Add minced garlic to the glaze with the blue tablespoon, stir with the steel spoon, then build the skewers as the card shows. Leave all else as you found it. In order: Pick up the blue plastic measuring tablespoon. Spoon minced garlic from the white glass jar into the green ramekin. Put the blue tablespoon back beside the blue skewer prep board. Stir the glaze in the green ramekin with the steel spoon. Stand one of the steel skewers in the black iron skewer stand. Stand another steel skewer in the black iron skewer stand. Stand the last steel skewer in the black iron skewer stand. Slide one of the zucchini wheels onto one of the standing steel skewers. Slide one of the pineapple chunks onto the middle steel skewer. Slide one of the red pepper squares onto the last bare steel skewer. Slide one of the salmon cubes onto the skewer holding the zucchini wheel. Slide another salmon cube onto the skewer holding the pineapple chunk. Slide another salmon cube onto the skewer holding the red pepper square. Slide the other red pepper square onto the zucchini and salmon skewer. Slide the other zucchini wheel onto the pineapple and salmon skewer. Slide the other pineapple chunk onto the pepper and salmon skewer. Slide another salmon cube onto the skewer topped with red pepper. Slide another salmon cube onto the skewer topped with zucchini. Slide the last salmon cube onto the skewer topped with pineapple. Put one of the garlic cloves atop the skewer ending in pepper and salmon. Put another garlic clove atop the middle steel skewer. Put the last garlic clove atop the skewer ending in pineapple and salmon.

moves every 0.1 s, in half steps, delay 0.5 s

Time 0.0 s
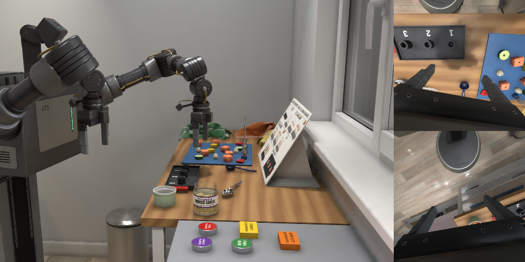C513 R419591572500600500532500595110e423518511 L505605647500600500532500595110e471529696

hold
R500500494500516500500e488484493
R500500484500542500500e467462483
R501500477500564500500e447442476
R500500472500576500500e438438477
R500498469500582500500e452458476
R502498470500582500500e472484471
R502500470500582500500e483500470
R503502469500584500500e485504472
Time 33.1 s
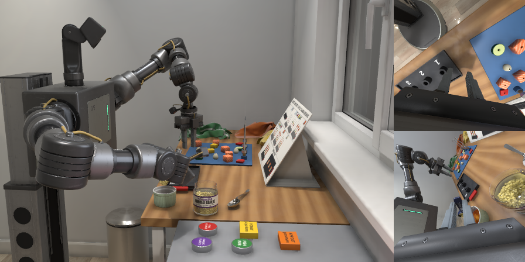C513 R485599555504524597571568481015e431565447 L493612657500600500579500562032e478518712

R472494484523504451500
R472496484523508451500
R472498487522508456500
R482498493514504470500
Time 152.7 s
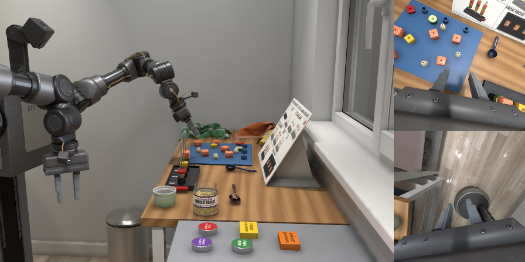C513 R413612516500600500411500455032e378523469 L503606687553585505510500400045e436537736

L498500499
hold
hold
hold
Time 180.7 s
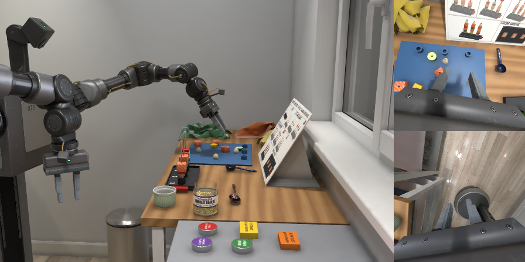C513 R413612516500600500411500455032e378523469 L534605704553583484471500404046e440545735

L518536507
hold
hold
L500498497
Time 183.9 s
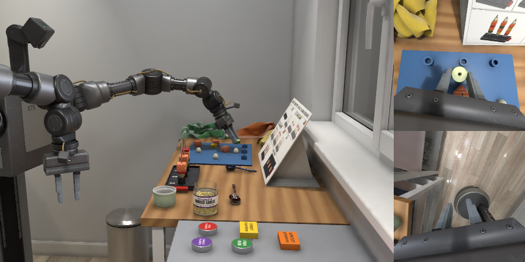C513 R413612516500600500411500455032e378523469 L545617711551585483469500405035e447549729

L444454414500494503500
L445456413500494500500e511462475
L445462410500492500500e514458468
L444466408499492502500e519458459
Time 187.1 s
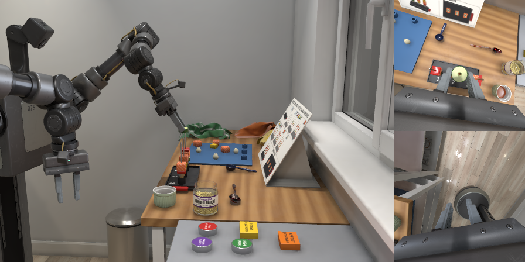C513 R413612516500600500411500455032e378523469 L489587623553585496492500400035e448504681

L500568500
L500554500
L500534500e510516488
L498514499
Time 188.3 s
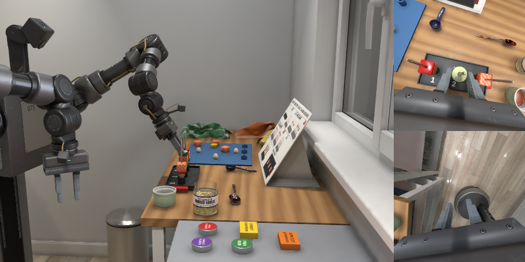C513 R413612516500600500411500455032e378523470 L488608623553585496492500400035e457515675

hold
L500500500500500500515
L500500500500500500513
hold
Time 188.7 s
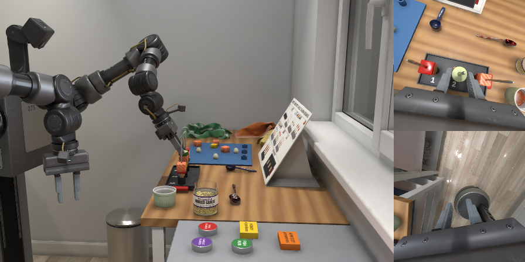C513 R413612516500600500411500455032e378523470 L489608623553585496492500400035e457516676

hold
hold
hold
L500480500
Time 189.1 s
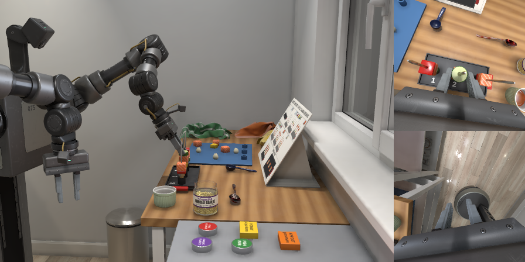C513 R413612516500600500411500455032e378523469 L489608623553585496492500400035e457516676

L500446500
L500414506
L503396513500496500500
L510410537502488501503
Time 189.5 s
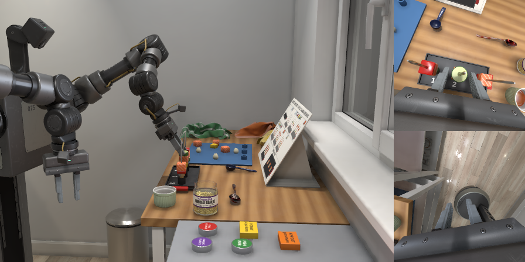C513 R413612516500600500411500455032e378523470 L489608623553585496492500400048e457516676

L524448575502478501500e471476554
L533486604500472500500e483500564
L537510617500468500495e493516567
L534524615500466500500e498528561
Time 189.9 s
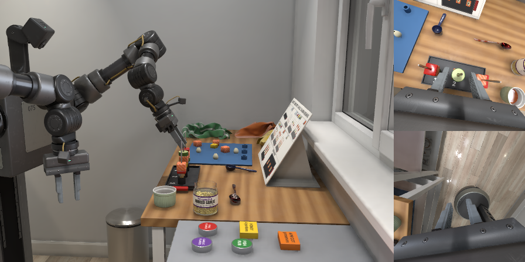C513 R413612516500600500411500455032e378523469 L489596624553585496492500400048e451508681

L533530614500466500500e501532558
L531532612501468498496e501536555
L532532611501468498500e499534554
L533534614500466500500e497536550
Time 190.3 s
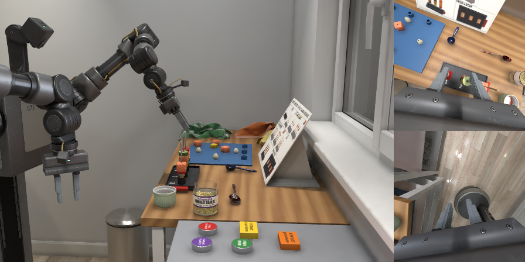C513 R413612516500600500411500455032e378523469 L494587640553585504508500400051e447506694

L533532614500466500500
L533532614500466500500
L532530611501468498500
L530532611503468500503e497532531
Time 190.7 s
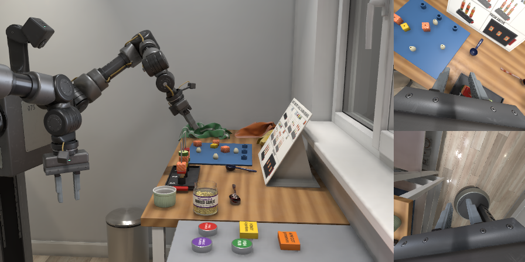C513 R413612516500600500411500455032e378523469 L501593663550585516531500405045e447513706

L530532611503468500500e499530526
L531530609501468498497e499530523
L532530611501466498500
L532532611500468500500
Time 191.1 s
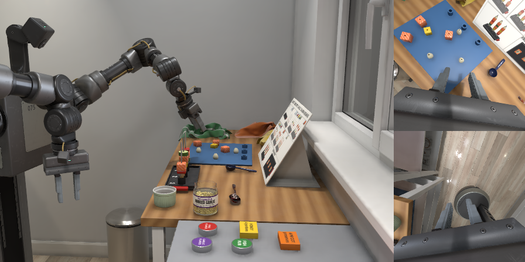C513 R413612516500600500411500455032e378523469 L508600686545585527553499415045e446522716

L532534608500468500500e511548515
L528542591501474498500e515556513
L521554565501484498500e515556510
L513546534501492498500
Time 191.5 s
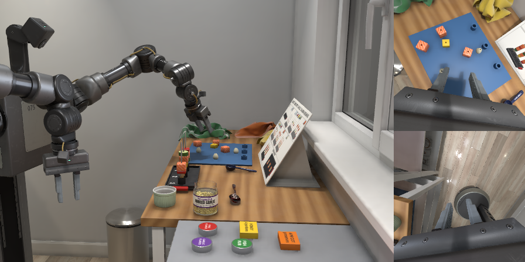C513 R413612516500600500411500455032e378523469 L514606709537585538571500430042e446528721

L505522512
hold
L500498497
hold
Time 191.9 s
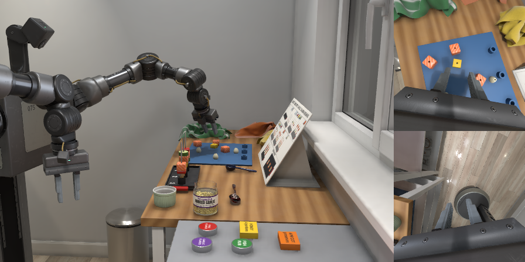C513 R413612516500600500411500455032e378523469 L520615730528585544584501446042e449539723

L503514503
L508536506500498500500e507530501
L508550509e509540502
L507550511e509540502
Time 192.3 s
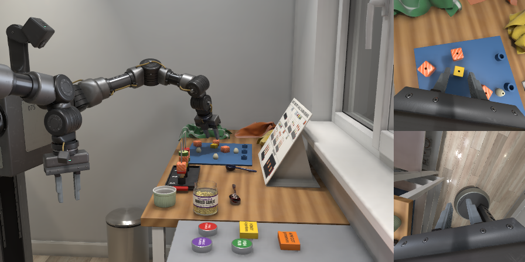C513 R413612516500600500411500455032e378523469 L521619733527585545585501448042e450541723

L505536509
L502518504
hold
hold
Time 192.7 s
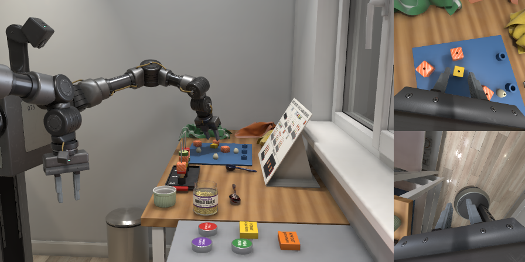C513 R413612516500600500411500455032e378523469 L522624734527585546586501448042e451545723

L500498500498500499481
L500500500
hold
hold
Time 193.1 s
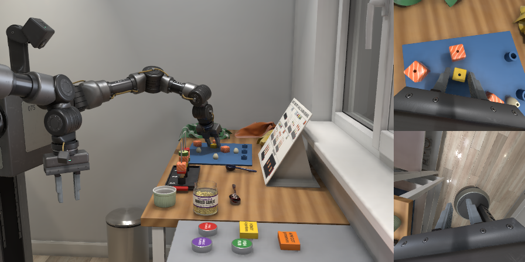C513 R413612516500600500411500455032e378523469 L523630735527585546586501448042e452549723

L498484493500502500500
L495456481500504500500
L489438457500510500500
L481442426500518500500
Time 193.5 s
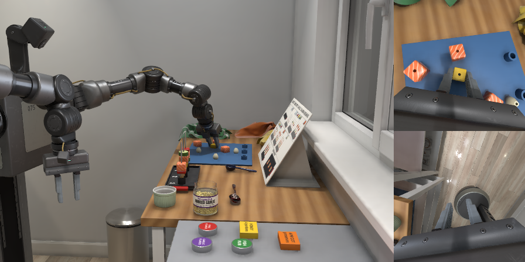C513 R413612516500600500411500455032e378523469 L523630735528585545586500448027e451549724

L475450406502524501500
L474454397502526501500e497462487
L474456394499526502500e501450477
L472456396499526502500e502446470
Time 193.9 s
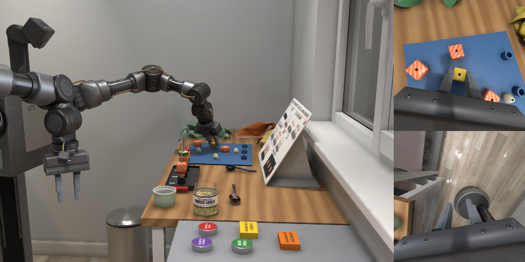C513 R413612516500600500411500455032e378523470 L522624732529585544584499446027e450545724

L472456396499526502500e502440463
L472456396500526500500e503444459
L472456396500526500500e501438452
L472456396500526503500e500440448
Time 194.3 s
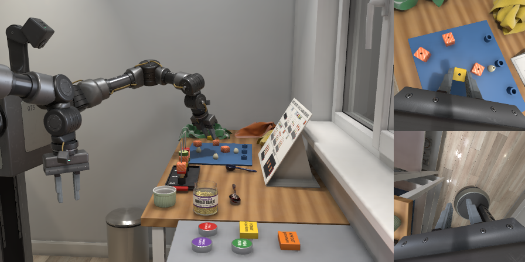C513 R413612516500600500411500455032e378523470 L517614713536584540574500433027e449537722

L472456396500526503500e500446448
L471456395499526502500e500452448
L471458395500526500500e493442440
L471460395500526500500e491442435
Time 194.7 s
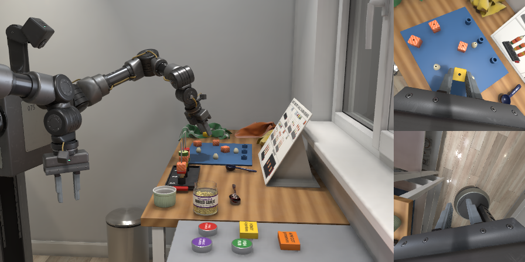C513 R413612516500600500411500455032e378523470 L512605692543584532561500420027e449525714

L472464393499526502500e495454438
L472468390499526502500e498466441
L470476389499526502500e500472438
L469480391500526500500e500476435
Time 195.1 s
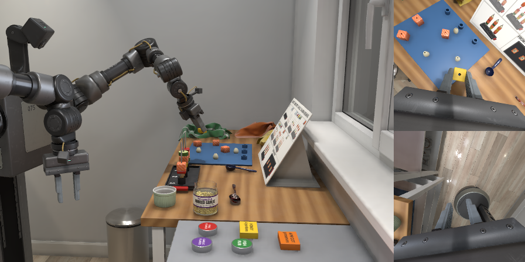C513 R413612516500600500411500455032e378523470 L506596671548585524545500411027e449514702

L469486391500526500500e500480432
L469492388500526500500e501486430
L469496388499526502500e501490428
L469498388499526502500e501492428
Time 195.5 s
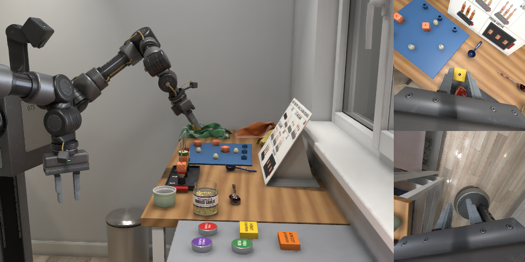C513 R413612516500600500411500455032e378523470 L500589648551585515527500404027e448506689

L471500397498524499500e498496433
L477500415498520499500e497498445
L484500445500514500500
L494498476
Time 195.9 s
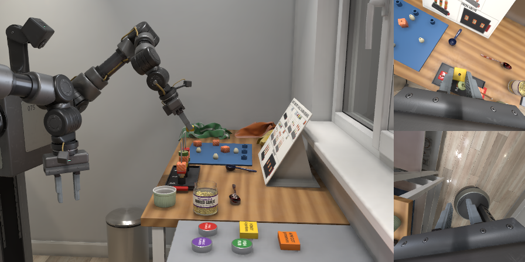C513 R413612516500600500411500455032e378523470 L493586625553585505509501400027e448502674

L498500496
hold
hold
hold
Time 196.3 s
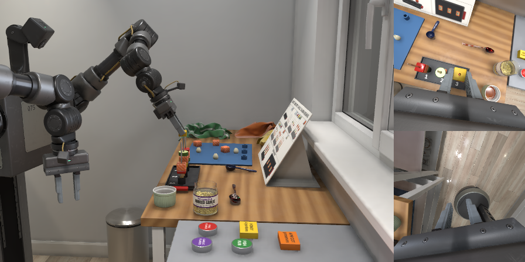C513 R413612516500600500411500455032e378523470 L488586606553585497494500400027e447502662

L500510500
L499520502
L499528502
L500530500
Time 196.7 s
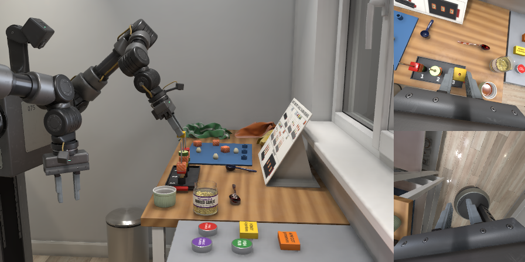C513 R413612516500600500411500455032e378523470 L487586604553585496492500400027e448502662

L500542500
L498556499
L500572500
L500574500
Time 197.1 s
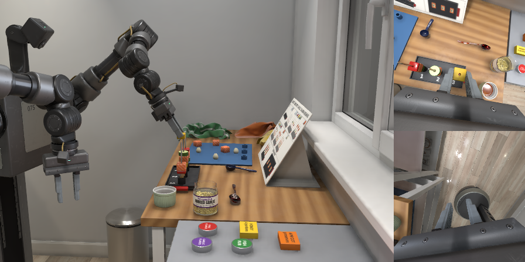C513 R413612516500600500411500455032e378523469 L487589604553585496492500400027e449503661

L500560500
L500536500e512518489
L499516502
L497504500
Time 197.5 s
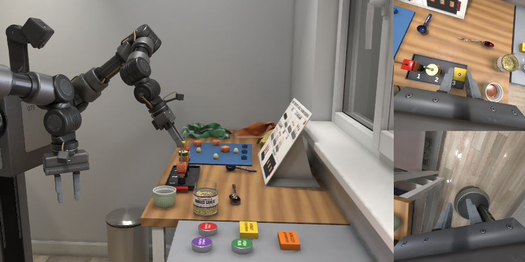C513 R413612516500600500411500455032e378523469 L487598604553585496492501400027e454510658

hold
hold
L500500500498500499514
hold
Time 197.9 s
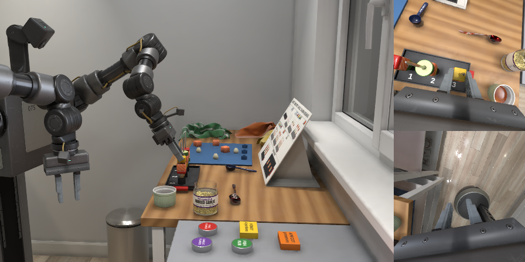C513 R413612516500600500411500455032e378523469 L488609604553585496492501400027e457515655

hold
hold
L500494500
L500466500
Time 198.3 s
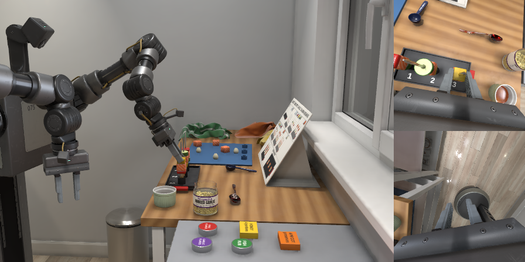C513 R413612516500600500411500455032e378523469 L487610604553585496492500400027e457515655

L502432501
L502404504
L504394514502498501500e458440538
L515410541502492501500e463450553
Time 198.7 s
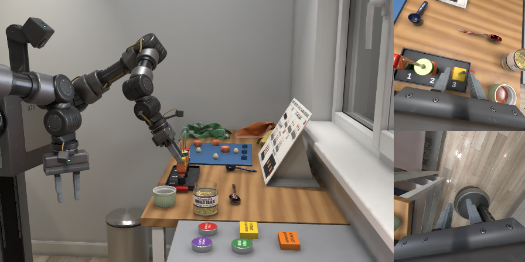C513 R413612516500600500411500455032e378523469 L487610604553585496492500400041e457515655

L529436571500488500500e476470569
L541468594500484500500e493492580
L544494607500482500500e500508581
L544516607500482500500e507520576
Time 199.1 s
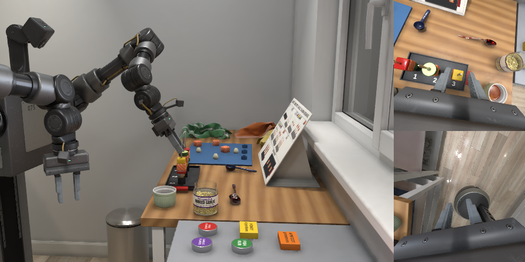C513 R413612516500600500411500455032e378523469 L488595605553584496492500400041e451505661

L543526604500482500504e508526572
L540530602500482500500
L540532602500480500500
L540534604500480500500
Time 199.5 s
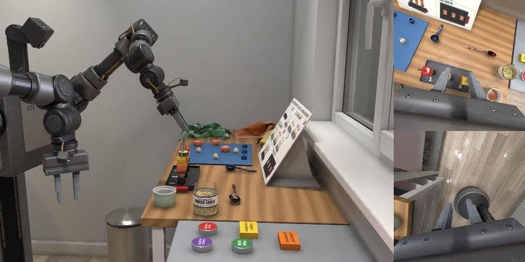C513 R413612516500600500411500455032e378523469 L494583620553585501501500400041e448502677

L540534604501482498500
L540534602501482498500e498534558
L540534602500482500500e496532554
L540532602500482500500e496538554
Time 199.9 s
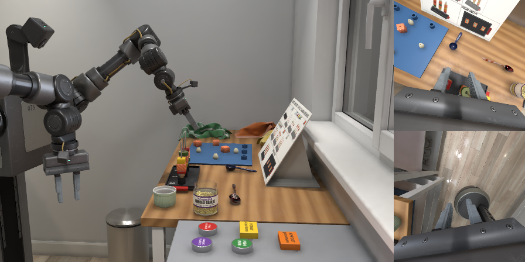C513 R413612516500600500411500455032e378523469 L502589641552585507514500401045e449509692

L540532604501482498503e501554558
L540534604501482498500
L542534603500482500500
L542532603500482500496e498552543
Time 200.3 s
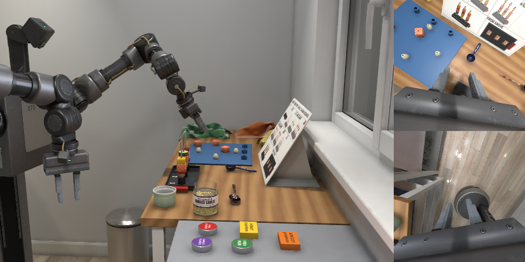C513 R413612516500600500411500455032e378523469 L511596663551585514527500404045e450516704

L539532600501482498500e499552538
L540536602501482498500e500552531
L539540593501484498500e504554524
L532548571500488500500e506556518
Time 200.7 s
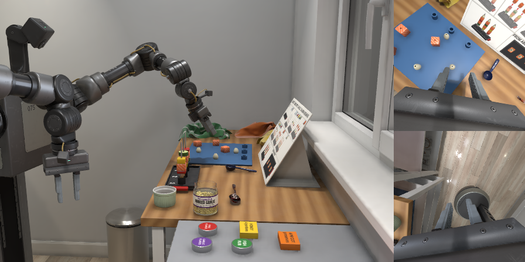C513 R413612516500600500411500455032e378523469 L520603684549585521539500408048e449526715

L524550543e508546509
L513534516500498497500
L505512504
hold
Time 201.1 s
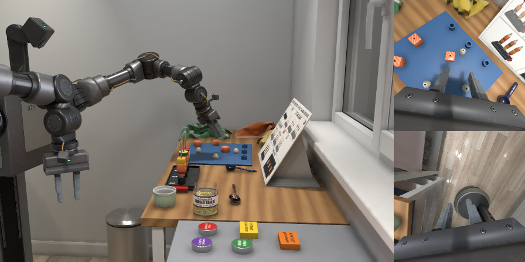C513 R413612516500600500411500455032e378523469 L528610705545585527551500414044e450537721

hold
hold
hold
hold
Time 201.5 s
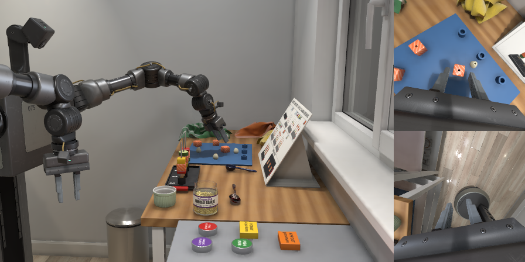C513 R413612516500600500411500455032e378523469 L532619713544585529554500416044e451544723

L500500497
hold
hold
hold
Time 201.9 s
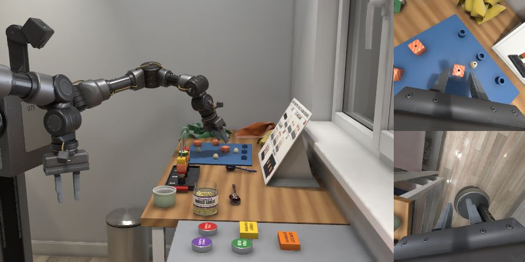C513 R413612516500600500411500455032e378523469 L532619713545585529554500416044e451544723

L506524505
L511546509502498501500e511536496
L512554510
L511546509
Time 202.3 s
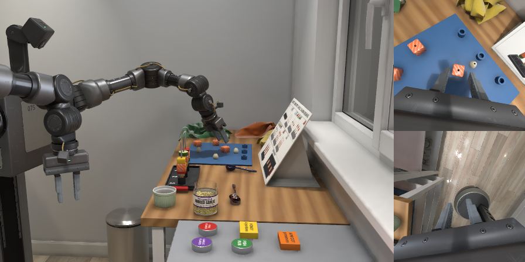C513 R413612516500600500411500455032e378523470 L532619713545585529554500416044e451544723

L506526502
L500508500
hold
L500498500498500499483
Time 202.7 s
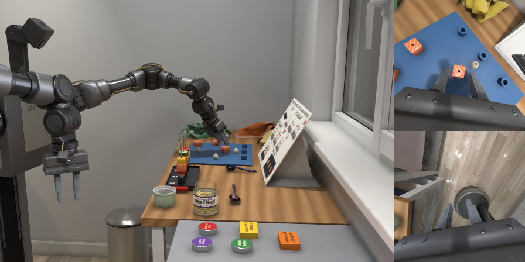C513 R413612516500600500411500455032e378523469 L534624714544585529555500416044e453549722

hold
hold
hold
L498496499
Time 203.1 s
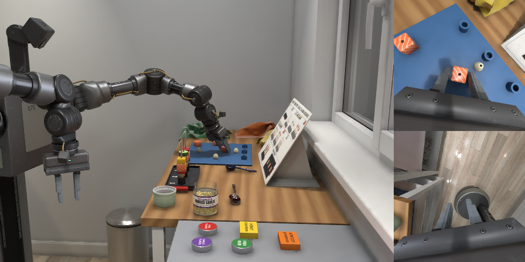C513 R413612516500600500411500455032e378523469 L535629715544585530555501417044e453551721

L493470489500504500495
L485444477500506500500
L469434450500512500500
L455440426502518501500
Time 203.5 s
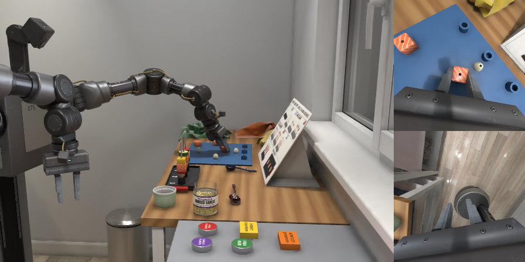C513 R413612516500600500411500455032e378523469 L535629715544585529555500417031e453551722

L450446414502522501500
L448450412500524503500e491464498
L448450409499524502500e492454491
L447450411499524502500e494450485
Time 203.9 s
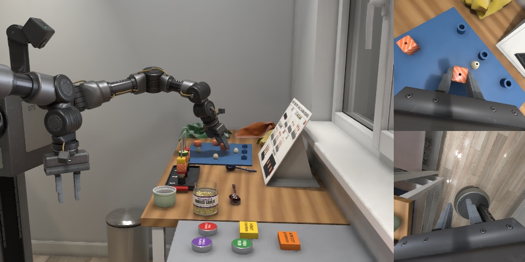C513 R413612516500600500411500455032e378523470 L533622712546585527552499415031e451547724

L445448410500524500500e495444478
L445448410500524500500e493434471
L445450410500524503500e494438466
L447450411500522503500e494434461
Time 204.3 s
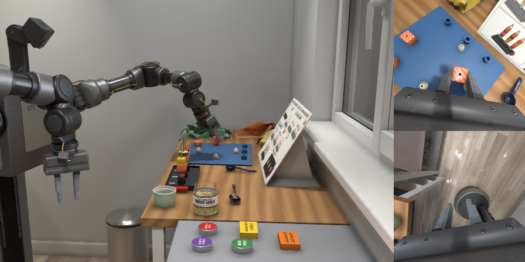C513 R413612516500600500411500455032e378523470 L522611694549585520538500408031e449539723

L447452411499522502500e492436457
L445452410500524500500
L442458407500524500500
L443462406499524502500e492446447
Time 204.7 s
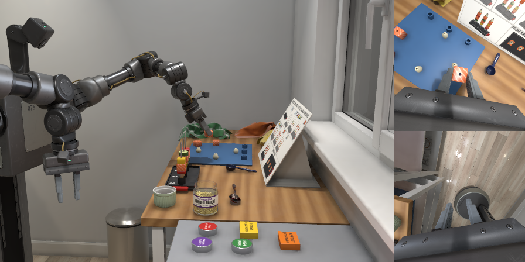C513 R413612516500600500411500455032e378523470 L511600676553584512522500402031e447527718

L452474418500520503500e488444448
L460482435500516503500e490458455
L475492461499510502500e496480476
hold
